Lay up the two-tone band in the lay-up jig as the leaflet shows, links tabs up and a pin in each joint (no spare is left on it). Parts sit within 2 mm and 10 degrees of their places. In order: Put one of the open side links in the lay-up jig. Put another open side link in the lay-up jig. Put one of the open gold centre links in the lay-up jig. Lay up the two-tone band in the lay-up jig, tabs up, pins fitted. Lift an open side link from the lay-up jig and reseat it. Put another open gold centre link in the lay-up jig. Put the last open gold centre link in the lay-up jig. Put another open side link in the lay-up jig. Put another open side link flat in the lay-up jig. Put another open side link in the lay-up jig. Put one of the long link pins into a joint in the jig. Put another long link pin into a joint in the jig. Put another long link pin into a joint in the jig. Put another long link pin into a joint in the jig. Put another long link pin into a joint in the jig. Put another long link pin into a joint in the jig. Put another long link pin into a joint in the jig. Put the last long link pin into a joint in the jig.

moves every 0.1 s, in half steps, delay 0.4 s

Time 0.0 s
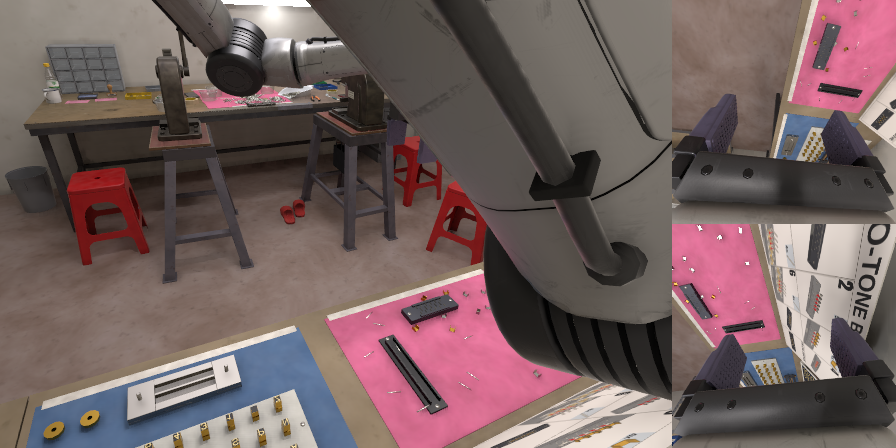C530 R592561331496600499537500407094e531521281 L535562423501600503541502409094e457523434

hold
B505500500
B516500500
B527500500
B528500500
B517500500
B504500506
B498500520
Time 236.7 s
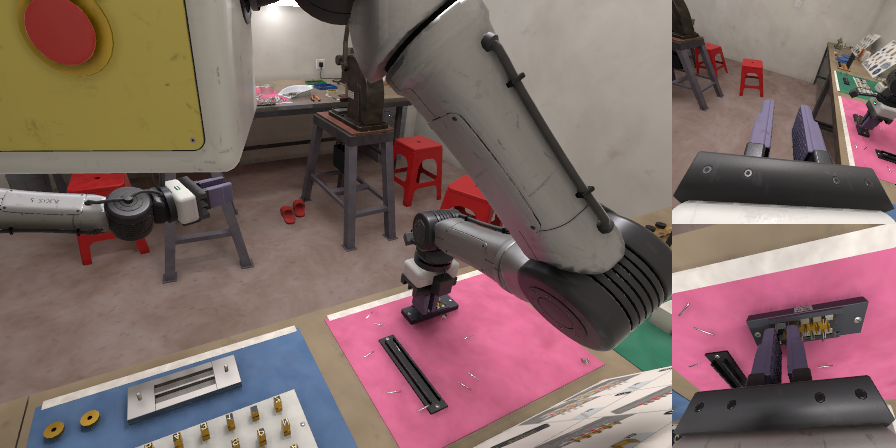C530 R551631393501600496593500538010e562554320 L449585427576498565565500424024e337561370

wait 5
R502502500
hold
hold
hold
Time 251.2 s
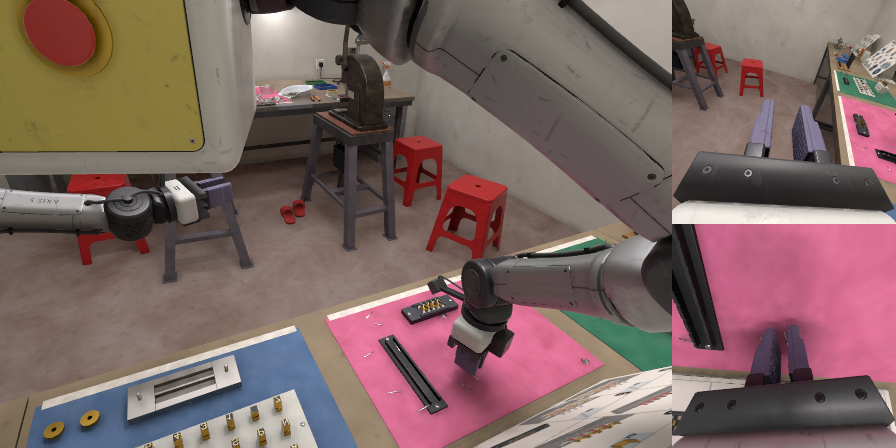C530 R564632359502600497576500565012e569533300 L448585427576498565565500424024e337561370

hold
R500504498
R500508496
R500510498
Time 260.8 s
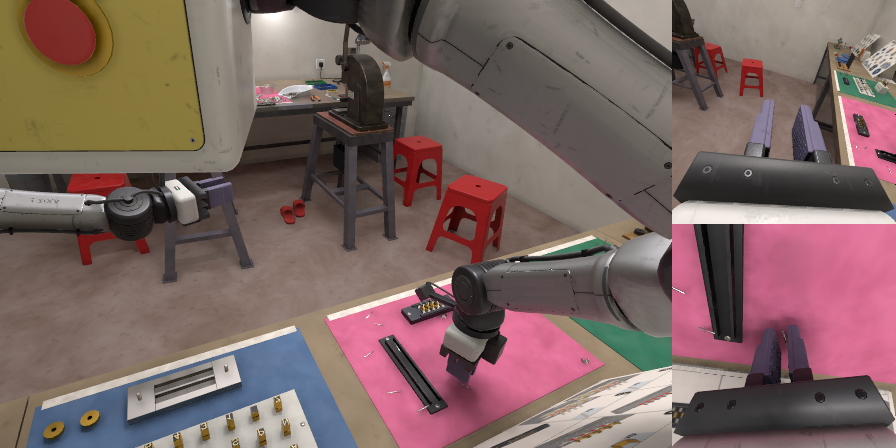C530 R559631355503600497570500572012e569530297 L449585427576498565565500424024e337561370

hold
hold
hold
R502504498
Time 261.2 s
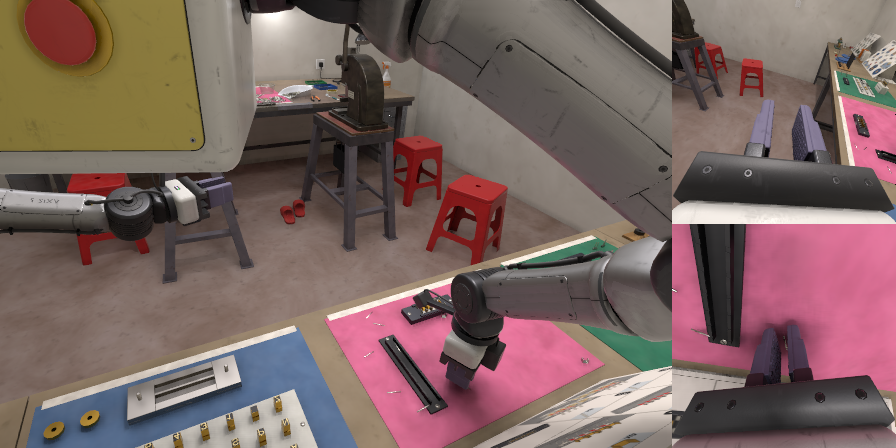C530 R559634354503600497568500574012e568532298 L449585427576498565565500424024e337561370

R502508498
R500510500
R500508500
R500506500
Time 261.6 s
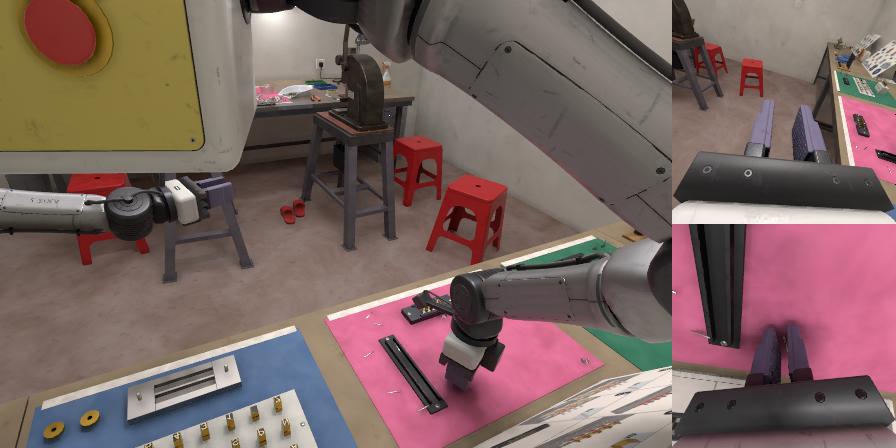C530 R559634354503600497568500574012e568532298 L449585427576498565565500424024e337561370

hold
R500502500
hold
hold
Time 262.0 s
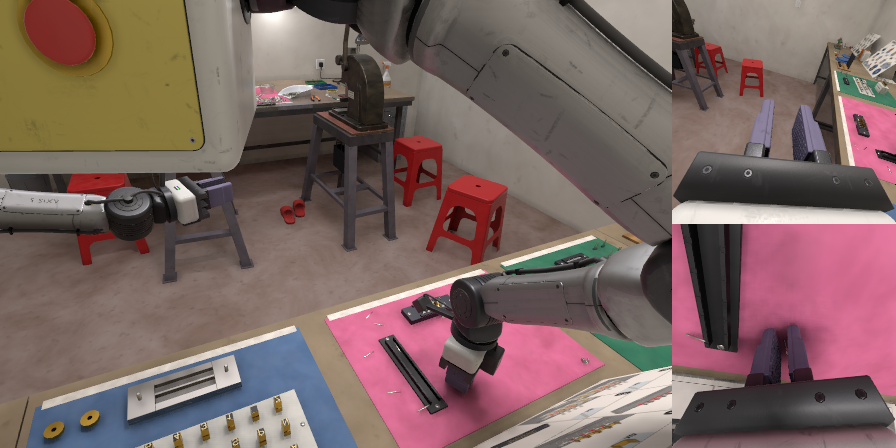C530 R559636354503600497568500574012e568533299 L448585427576498565565500424024e337561370

R500500500500500500497
hold
hold
R500500500500500500507
R500500500500500500497
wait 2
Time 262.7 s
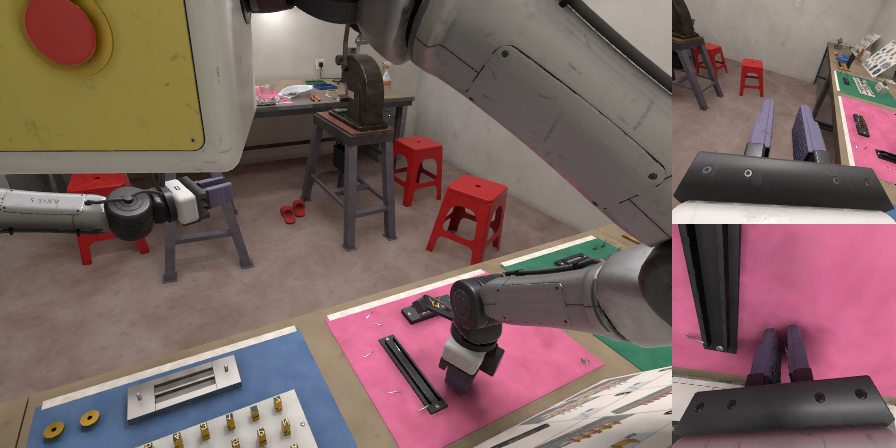C530 R559637354503600497568500574012e568533299 L449585427576498565565500424024e337561370

hold
hold
R500500500500500500497
hold
hold
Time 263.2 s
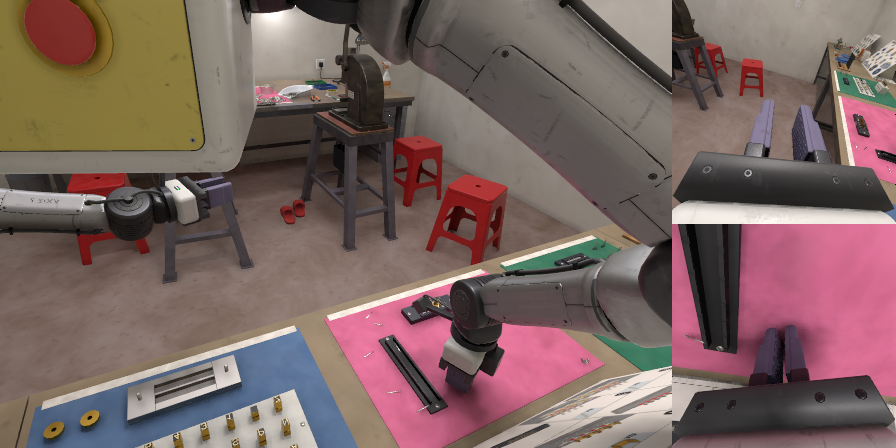C530 R559637354503600497568500574003e568533299 L449585427576498565565500424024e337561370

hold
hold
R500488500
R500476500
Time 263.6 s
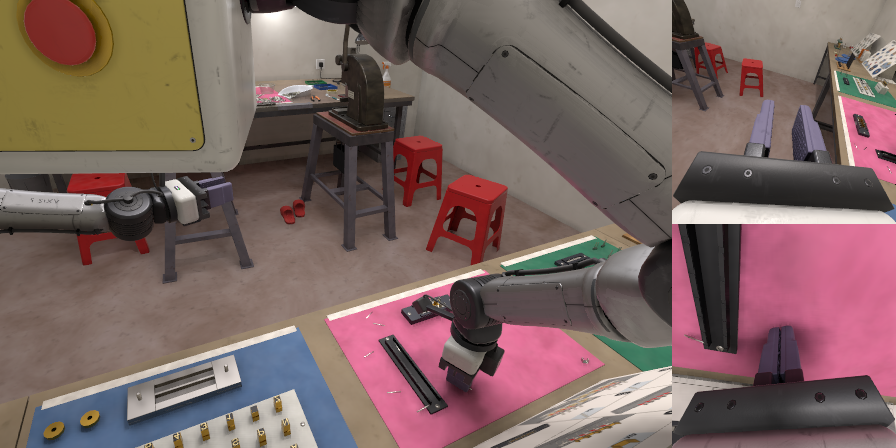C530 R559637354503600497568500574001e568533299 L449585427576498565565500424024e337561370

R500472504500504500500
R500474510500510500500
R497476530500514500500e496506502
R498478552500516500500
R497484566500516500500
